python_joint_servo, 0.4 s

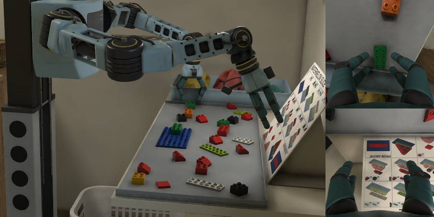R joints 78 41 -72 78 62 -74 -54, 663 -247 176, 48 0 -88, 0 100 0, 112, tips 19 -66 131, 19 66 131, -19 66 131, -19 -66 131. L joints 59 86 -75 110 -98 76 -145, 397 411 52, 0 0 -100, -98 -18 0, 46, tips 19 31 131, 19 -31 131, -19 -31 131, -19 31 131. Torso joints 681. Base. Camera 552 -1675 559, -12 96 -26, 99 13 3
right.servo_j([1.367, 0.721, -1.257, 1.368, 1.088, -1.299, -0.942])
right.gripper.move(0.112)
right.move_thumb(0.019, -0.066, 0.131)
right.move_index(0.019, 0.066, 0.131)
right.move_middle(-0.019, 0.066, 0.131)
right.move_ring(-0.019, -0.066, 0.131)
left.servo_j([1.029, 1.496, -1.305, 1.913, -1.704, 1.322, -2.531])
left.gripper.move(0.046)
left.move_thumb(0.019, 0.031, 0.131)
left.move_index(0.019, -0.031, 0.131)
left.move_middle(-0.019, -0.031, 0.131)
left.move_ring(-0.019, 0.031, 0.131)
torso.move(0.681)
base.move(0.000, 0.000, 0.000)

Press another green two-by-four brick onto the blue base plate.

left.servo_j([0.993, 1.475, -1.329, 1.891, -1.732, 1.269, -2.527])
